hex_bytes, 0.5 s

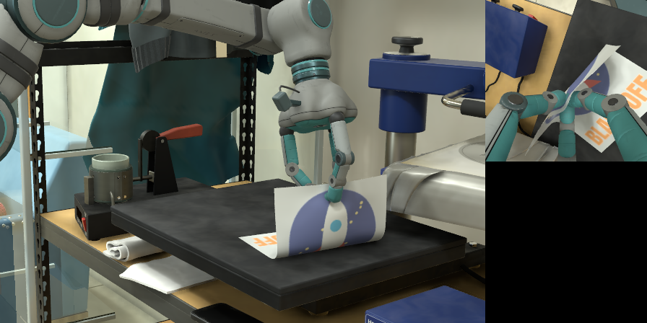R 141 311 1179, 16 93 -33, -41 37 83, 0, tips 0 -10 175, 6 5 174, -7 6 174. Camera 408, 0 22 98, 100 -2 0

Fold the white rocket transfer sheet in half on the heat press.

80AA64759C717E980CEBB800800800800800800800800800
